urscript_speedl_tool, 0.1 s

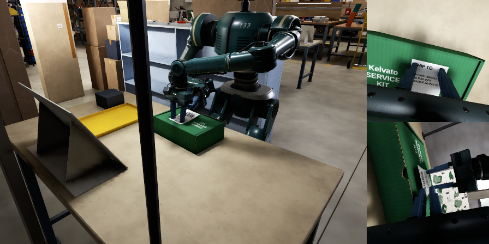R 34 425 1041, -42 18 -89, -14 -98 -13, 8. L -27 434 943, -7 100 -5, -70 -1 71, 44. Base. Camera 527, 0 43 90, 100 1 0

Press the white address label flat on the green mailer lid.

speedl(in_tool([-0.014, 0.003, -0.021, 0.00, -0.05, 0.02]), a=5) # right
rq_move(234) # right
speedl(in_tool([0.000, 0.000, 0.000, 0.00, 0.00, 0.00]), a=5) # left
rq_move(152) # left
set_base([0.000, 0.000, 0.00])
